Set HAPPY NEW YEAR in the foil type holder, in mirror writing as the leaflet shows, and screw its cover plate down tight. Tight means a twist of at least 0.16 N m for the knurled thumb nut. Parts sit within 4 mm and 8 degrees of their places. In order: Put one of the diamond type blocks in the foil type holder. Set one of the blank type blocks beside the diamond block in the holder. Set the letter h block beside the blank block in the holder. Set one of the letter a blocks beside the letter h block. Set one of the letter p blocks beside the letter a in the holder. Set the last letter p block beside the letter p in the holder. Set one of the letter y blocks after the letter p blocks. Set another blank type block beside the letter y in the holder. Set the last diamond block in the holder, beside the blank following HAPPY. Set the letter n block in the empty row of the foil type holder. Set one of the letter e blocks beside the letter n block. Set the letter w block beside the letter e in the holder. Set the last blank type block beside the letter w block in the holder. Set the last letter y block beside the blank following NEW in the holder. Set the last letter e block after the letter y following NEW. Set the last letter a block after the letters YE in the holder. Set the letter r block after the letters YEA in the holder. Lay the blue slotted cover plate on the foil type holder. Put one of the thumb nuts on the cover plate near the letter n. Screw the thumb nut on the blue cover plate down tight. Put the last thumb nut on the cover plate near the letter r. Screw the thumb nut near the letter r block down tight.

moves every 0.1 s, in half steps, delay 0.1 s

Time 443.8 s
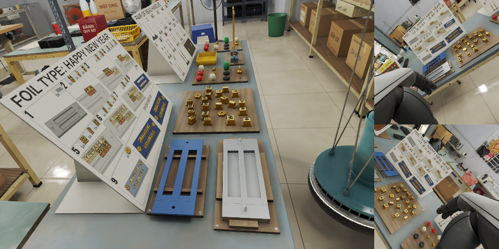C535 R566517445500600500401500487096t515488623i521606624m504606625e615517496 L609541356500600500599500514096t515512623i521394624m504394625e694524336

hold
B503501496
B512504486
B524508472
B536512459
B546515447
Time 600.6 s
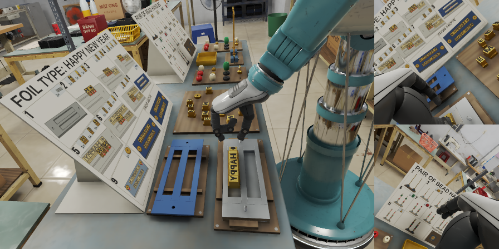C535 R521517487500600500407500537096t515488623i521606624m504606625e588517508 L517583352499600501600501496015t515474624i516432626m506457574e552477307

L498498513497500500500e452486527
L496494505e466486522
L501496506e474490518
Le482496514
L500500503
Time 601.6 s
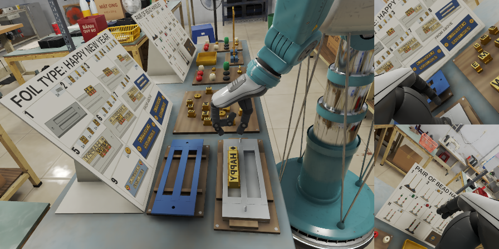C535 R521517487500600500407500537096t515488623i521606624m504606625e588517508 L518582356499600500600501495015t515474624i516432626m506457574e541475313

L497498500498514499500e518498486
L499500502500520500500e523500482
L500500500500528500500e524498481
L499500502501534498500e524496481
L498498503501534498500e523494482
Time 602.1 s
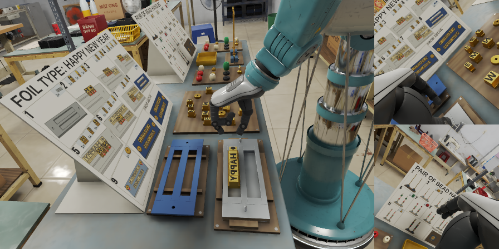C535 R521517487500600500407500537096t515488623i521606624m504606625e588518508 L517582356500600500597500474015t515474624i516432626m506457574e547474309

L498498503500534500500e520494487
L498498503500536500500e517496490
L500500503500536500500e513498492
L500502503502534501500e510500493
L498500503502534501500
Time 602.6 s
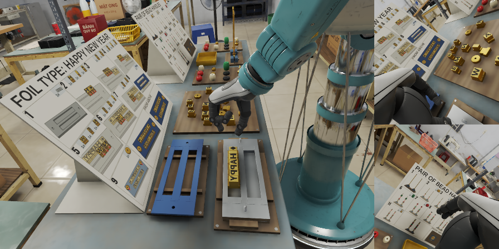C535 R521517487500600500407500537096t515488623i521606624m504606625e588517508 L517582357500600500585500447015t515474624i516432626m506457574e550473307

L498498506500536500500
L499498504500536500500
L501500506500534500500
L501500506501532498500
L502500511503526500500
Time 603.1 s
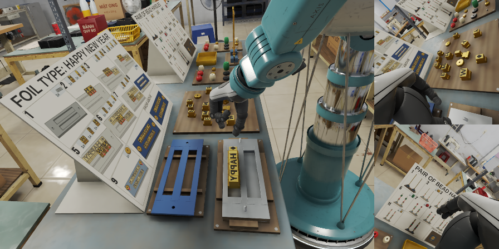C535 R521517487500600500407500537096t515488623i521606624m504606625e588518508 L517582358500600500564501423015t515474624i516432626m506457574e551473306

L502500507501518498500e516514495
L500500500500512500500e523516492
L499502492497510500500e522514491
L496502495497510500500e516514495
L497500500500512500500e514512495
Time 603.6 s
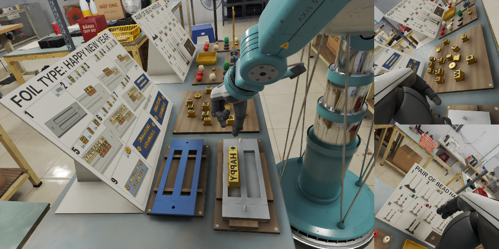C535 R521517487500600500407500537096t515488623i521606624m504606625e588518508 L517582359500600500551499414015t515474624i516432626m506457574e555477305

L498498503502518501500e512514497
L500498507502528501500e510516500
L500498507500532500500
L498498506500534500500
L498500506500532500500
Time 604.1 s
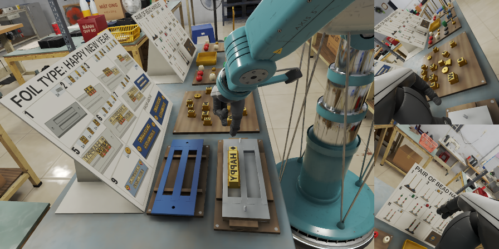C535 R521517487500600500407500537096t515488623i521606624m504606625e588517508 L517582360500600500529500404015t515474624i516432626m506457574e557481305

L498500506500528500500
L500500507500520500500
L500498507500512500500
L500498510
L500500513500498500500
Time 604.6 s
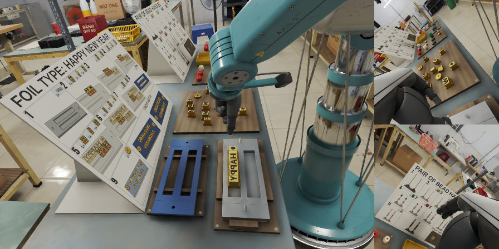C535 R521517487500600500407500537096t515488623i521606624m504606625e588517508 L516581362500600500513500401015t515474624i516432626m506457574e556483306

L502502517500492500500
L502502521500486500500
L501500526500480500500
L501498528500476500500
L504498528500474500500
